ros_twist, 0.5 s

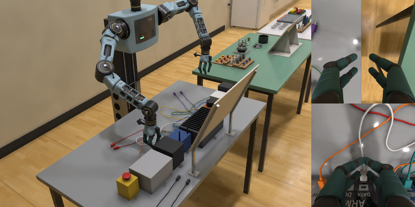R 451 -413 47, -2 0 -100, 0 100 0, 0, tips 18 -3 131, 19 6 131, -19 15 131, -19 -13 131. L 299 418 121, 0 0 -100, -1 100 0, 25, tips 19 21 131, 19 -21 131, -19 -21 131, -19 21 131. Base. Camera 1326 -1433 1051, -55 68 -49, 79 61 -6

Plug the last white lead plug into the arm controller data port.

right_twist: {linear: {x: 0.024, y: 0.000, z: 0.003}, angular: {x: -0.03, y: 0.02, z: 0.02}}
right_gripper: {position: 0.000}
right_thumb: {thumb_x: 0.000, thumb_y: 0.000, thumb_z: 0.000}
right_index: {index_x: 0.000, index_y: 0.000, index_z: 0.000}
right_middle: {middle_x: 0.000, middle_y: 0.000, middle_z: 0.000}
right_ring: {ring_x: 0.000, ring_y: 0.000, ring_z: 0.000}
left_twist: {linear: {x: 0.000, y: 0.000, z: 0.000}, angular: {x: 0.00, y: 0.00, z: 0.00}}
left_gripper: {position: 0.025}
left_thumb: {thumb_x: 0.000, thumb_y: 0.000, thumb_z: 0.000}
left_index: {index_x: 0.000, index_y: 0.000, index_z: 0.000}
left_middle: {middle_x: 0.000, middle_y: 0.000, middle_z: 0.000}
left_ring: {ring_x: 0.000, ring_y: 0.000, ring_z: 0.000}
cmd_vel: {linear: {x: 0.000, y: 0.000}, angular: {z: 0.000}}
